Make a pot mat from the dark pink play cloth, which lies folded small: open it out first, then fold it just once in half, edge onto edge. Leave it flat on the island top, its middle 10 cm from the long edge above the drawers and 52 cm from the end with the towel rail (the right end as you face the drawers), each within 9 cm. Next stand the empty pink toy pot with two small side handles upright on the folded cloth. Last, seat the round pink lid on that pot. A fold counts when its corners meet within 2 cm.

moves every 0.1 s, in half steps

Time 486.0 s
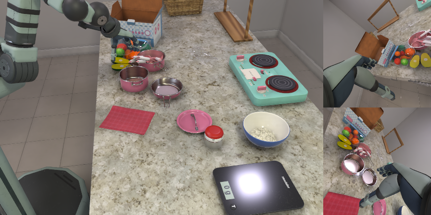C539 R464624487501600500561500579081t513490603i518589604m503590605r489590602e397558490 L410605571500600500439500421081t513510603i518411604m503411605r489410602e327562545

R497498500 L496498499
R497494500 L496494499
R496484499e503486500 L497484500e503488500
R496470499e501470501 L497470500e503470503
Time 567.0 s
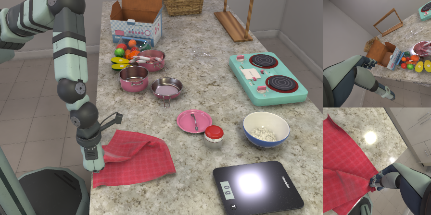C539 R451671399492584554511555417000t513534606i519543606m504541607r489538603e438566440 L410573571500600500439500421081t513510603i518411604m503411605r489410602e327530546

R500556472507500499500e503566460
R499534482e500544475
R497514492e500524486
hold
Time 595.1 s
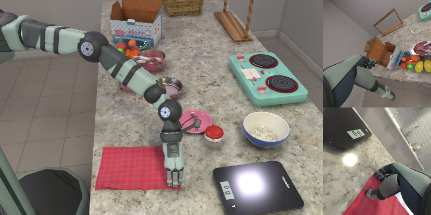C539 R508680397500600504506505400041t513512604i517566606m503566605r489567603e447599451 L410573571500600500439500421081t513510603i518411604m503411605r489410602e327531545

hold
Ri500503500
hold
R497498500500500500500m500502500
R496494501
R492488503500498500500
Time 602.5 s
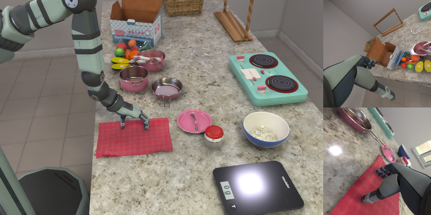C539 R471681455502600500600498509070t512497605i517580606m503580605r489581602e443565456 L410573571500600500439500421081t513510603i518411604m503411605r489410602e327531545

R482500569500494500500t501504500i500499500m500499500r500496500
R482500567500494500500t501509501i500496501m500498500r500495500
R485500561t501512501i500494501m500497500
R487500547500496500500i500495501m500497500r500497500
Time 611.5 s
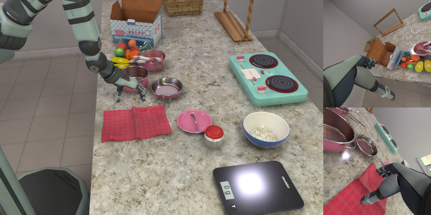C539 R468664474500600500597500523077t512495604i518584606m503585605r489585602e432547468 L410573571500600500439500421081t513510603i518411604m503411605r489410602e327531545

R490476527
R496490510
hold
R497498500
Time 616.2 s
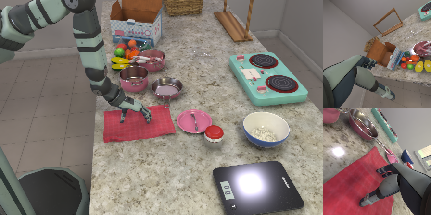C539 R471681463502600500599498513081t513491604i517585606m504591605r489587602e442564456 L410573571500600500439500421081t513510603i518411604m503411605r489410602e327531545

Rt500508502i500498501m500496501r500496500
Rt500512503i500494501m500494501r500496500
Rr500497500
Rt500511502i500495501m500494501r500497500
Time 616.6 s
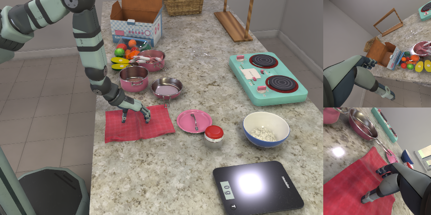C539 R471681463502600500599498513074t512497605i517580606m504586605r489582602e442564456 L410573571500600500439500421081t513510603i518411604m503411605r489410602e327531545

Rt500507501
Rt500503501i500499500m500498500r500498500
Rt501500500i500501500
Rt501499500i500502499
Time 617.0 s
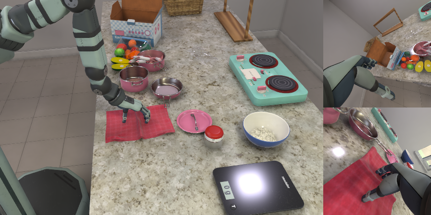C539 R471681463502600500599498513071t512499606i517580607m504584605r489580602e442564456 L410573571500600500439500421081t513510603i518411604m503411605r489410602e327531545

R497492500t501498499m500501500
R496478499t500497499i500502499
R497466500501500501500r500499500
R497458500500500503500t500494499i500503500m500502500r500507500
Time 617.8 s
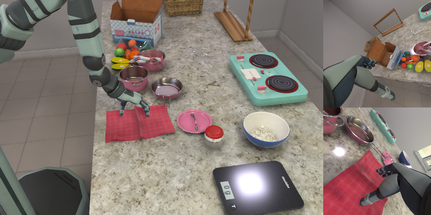C539 R471673463500600500599500513081t513492604i517585606m504587605r489587602e438556460 L410573571500600500439500421081t513510603i518411604m503411605r489410602e327531545

R494490509500496500500t500504501m500498500r500497500
R489478523500492500500t500507501i500497500m500495500r500494500
R482462544500486500500t500510501i500494500m500492500r500491500 L493498501
R475450562501480499500t500511500i500492500m500490500r500490500
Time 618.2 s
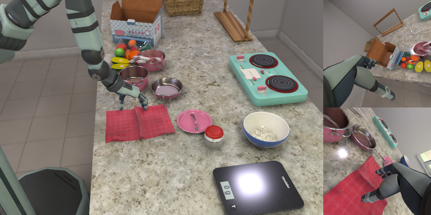C539 R469668469500600500598500521067t513500605i517578607m504581605r489579602e436552463 L410573571500600500439500421081t513510603i518411604m503411605r489410602e327531545

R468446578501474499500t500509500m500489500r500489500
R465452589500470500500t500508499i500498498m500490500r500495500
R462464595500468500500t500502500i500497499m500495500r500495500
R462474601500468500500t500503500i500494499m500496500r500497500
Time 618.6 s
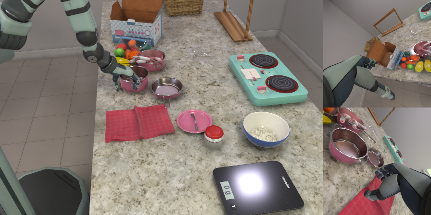C539 R462659488500600500591500541052t513508605i517573606m504570605r489571602e429543472 L410573571500600500439500421081t513510603i518411604m503411605r489410602e327531545

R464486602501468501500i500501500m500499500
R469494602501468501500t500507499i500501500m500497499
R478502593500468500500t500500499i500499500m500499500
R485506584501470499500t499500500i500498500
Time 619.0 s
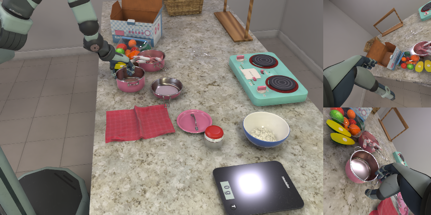C539 R456658506500600500581500558046t513512604i517573606m504568605r489569602e426542484 L410573571500600500439500421081t513510603i518411604m503411605r489410602e327531545

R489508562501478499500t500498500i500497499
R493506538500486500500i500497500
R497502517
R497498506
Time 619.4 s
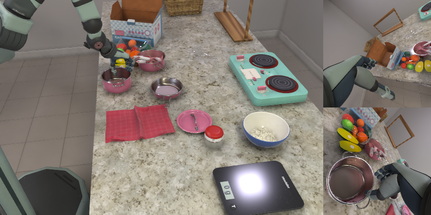C539 R455660516500600500574500567046t513510604i517569606m504569605r489569602e426544489 L410573571500600500439500421081t513510603i518411604m503411605r489410602e327531545

hold
hold
R492498497501496499500
R483500494501490499500
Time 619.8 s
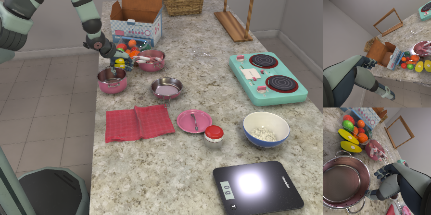C539 R454660516500600500572500569046t513510604i517568606m504568605r489569602e426544488 L410573571500600500439500421081t513510603i518411604m503411605r489410602e327531545

R470500490500482500500
R460502486500474500500
R450502485501468501500
R446504483503466500500
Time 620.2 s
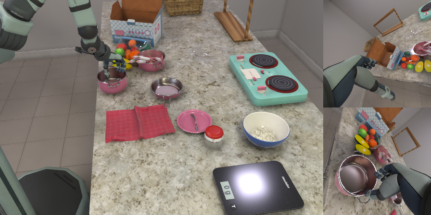C539 R446660513500600500558500581046t513510604i517568606m504568605r489569602e429544481 L410573571500600500439500421081t513510603i518411604m503411605r489410602e327531545

R448502485501468499500
R453502487501472499500
R465500493500478500500
R476500496500486500500
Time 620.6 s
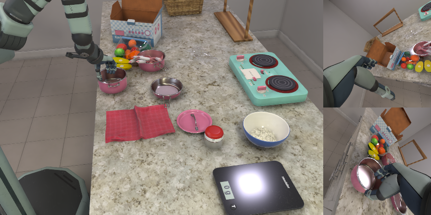C539 R439661510500600501543499590046t513510604i517568606m504568605r489569602e432547473 L410573571500600500439500421081t513510603i518411604m503411605r489410602e327531545

R486500497
R494500497500498500500
hold
hold
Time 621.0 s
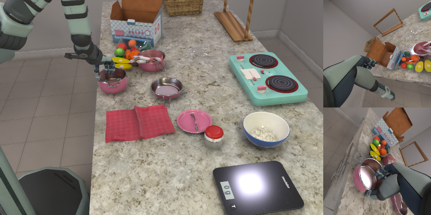C539 R437661510500600501541499591046t513510604i517568606m504568605r489569602e432547472 L410573571500600500439500421081t513510603i518411604m503411605r489410602e327531545

R497498500
hold
R496502501
R494508500
R493520499499498501500
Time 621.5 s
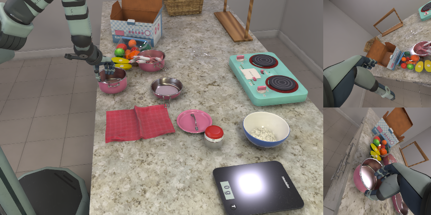C539 R437662510500600501541499591046t513510604i517568606m504568605r489569602e433548472 L410573571500600500439500421081t513510603i518411604m503411605r489410602e327531545

R490534499
R493542499
R494544500
R497538500
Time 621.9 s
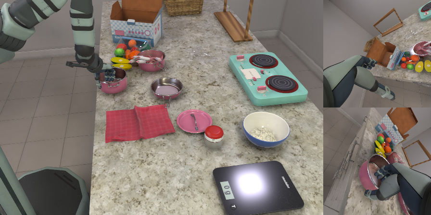C539 R436671510499600500540500592046t513510604i517568606m504568605r489569602e439557472 L410573571500600500439500421081t513510603i518411604m503411605r489410602e327531545

R496528499
R497514500
hold
R497500500
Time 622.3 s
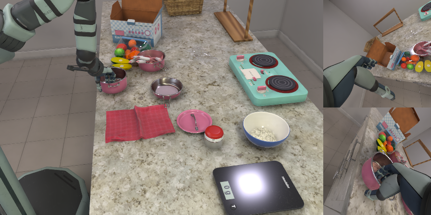C539 R436674510500600500540500592046t513510604i517568606m504568605r489569602e442561472 L410573571500600500439500421081t513510603i518411604m503411605r489410602e327531545

hold
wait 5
Rt500504500i500497500m500496500r500497500
Rt500505500i500495500m500495500r500495500
Rt500505500m500495500r500495500
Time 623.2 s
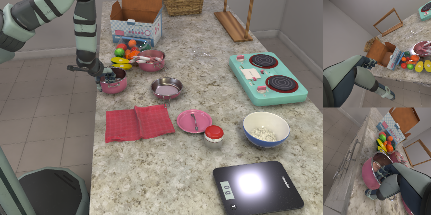C539 R436675510500600500540500592041t513513604i517566606m504566605r489567602e442561472 L410573571500600500439500421081t513510603i518411604m503411605r489410602e327531545

Rt500504500i501495500m500495500r500495500
Rt500504500i501494500m500495500r500495500
Rt500504500i500494500m500495500r500495500
Rt500504500i500494500m500495500r500495500
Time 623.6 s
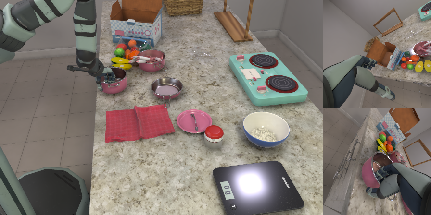C539 R436675510500600500540500592030t513517604i518559606m504560605r489561602e442561472 L410573571500600500439500421081t513510603i518411604m503411605r489410602e327531545

Rt500504500i500494500m500495500r500495500
Rt500504500i500494500m500495500r500495500
Rt499504500i500493500m500494500r500495500
Rt499504500i500493500m500494500r500495500
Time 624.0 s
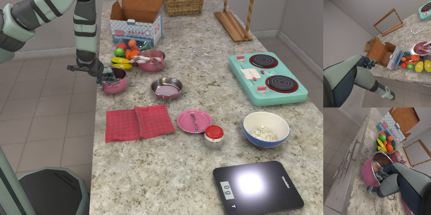C539 R436675510500600500540500592019t513522604i518552606m504554606r489555602e442561472 L410573571500600500439500421081t513510603i518411604m503411605r489410602e327531545

Rt500504500i500493500m500494500r500495500
Rt500504500i500493500m500494500r500495500
Rt500505500i500493499m500494499r500495500
Rt500505500i500495499m500494500r500495500
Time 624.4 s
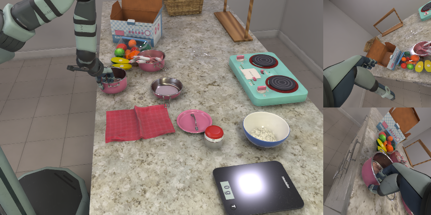C539 R436675510500600500540500592007t513526605i518544606m504546606r489549602e442561472 L410573571500600500439500421081t513510603i518411604m503411605r489410602e327531545

Rt500505500r500495500
Rt500501500m499500500r500494500
Rt501514495i499491496m500498498r500492500
Rt503527486i498483491m500494495
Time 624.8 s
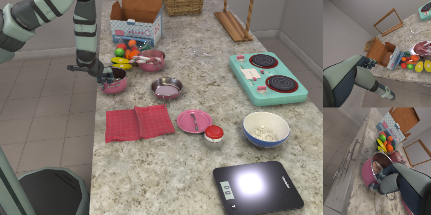C539 R436674510500600500540500592001t513529605i518542605m503543605r489543603e442561472 L410573571500600500439500421081t513510603i518411604m503411605r489410602e327531545

Rt505536479i497478488m501491494r501493497
R499498499501500499500r502492496
R500494497507500496500i497477487r502492496
R506486494513500493500m500494497
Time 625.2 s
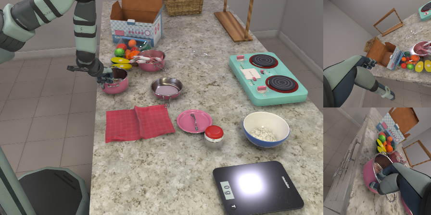C539 R437674510501600502540498592000t514531604i518542605m505540603r489541603e442562470 L410573571500600500439500421081t513510603i518411604m503411605r489410602e327531545

R513476490518500490500m499494497
R520466489521500490500
R527460487518500490500
R525464489513500493500
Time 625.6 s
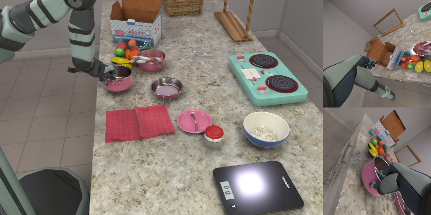C539 R440669509506599514539485591000t514531604i518542606m503540603r489540603e442563458 L410573571500600500439500421081t513510603i518411604m503411605r489410602e327531545

R518472493508500494500
R510482496
Rt502533481i497475486r502494497
hold
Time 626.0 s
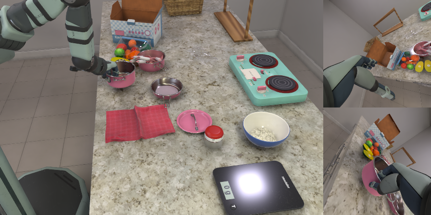C539 R444664507509598519539479590000t514531604i518543606m503540603r489540602e440560457 L410573571500600500439500421081t513510603i518411604m503411605r489410602e327531545

R499498499
hold
R499498493
R501498482501502499500
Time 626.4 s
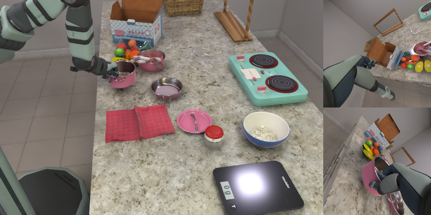C539 R445665507509598518539480590000t514531604i518543606m503540603r490540603e440560457 L410573571500600500439500421081t513510603i518411604m503411605r489410602e327531545

R510496462503504500500
R517496438501506501500
R522496418500508500500t501532481m501495497r501494496
R525498404500510500500e496502482
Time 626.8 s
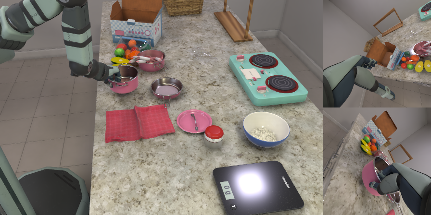C539 R449664495509598519542479588000t514531604i518543606m503540603r490539602e439559452 L410573571500600500439500421081t513510603i518411604m503411605r489410602e327531545

R528496398500510500500e501508490
R529496397500510500500e501510487
R529498399501510499500
R526500402501510499500
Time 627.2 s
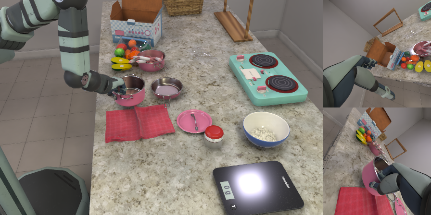C539 R455664477510598518548479585000t514531603i518543606m503540603r489539602e438561449 L410573571500600500439500421081t513510603i518411604m503411605r489410602e327531545

R524504405500510500500
R522508412500508500500
R518512428500506500500
R511518446499506499500t500532482m501495498
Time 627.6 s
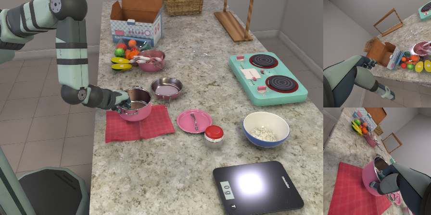C539 R461666456511598518553479582000t514531603i518543606m503540603r489539602e438567442 L410573571500600500439500421081t513510603i518411604m503411605r489410602e327531545

R507518467
R501516484
R499510496
hold
